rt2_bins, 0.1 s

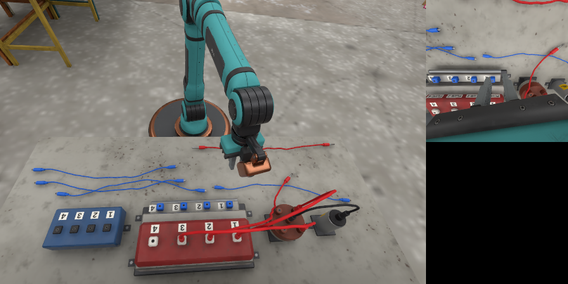R 666 -114 187, 9 -1 -100, 16 99 0, 24. Base. Camera 892 -354 720, -50 32 -81, 44 89 8

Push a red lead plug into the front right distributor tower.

0 130 139 127 134 145 113 199 128 128 128
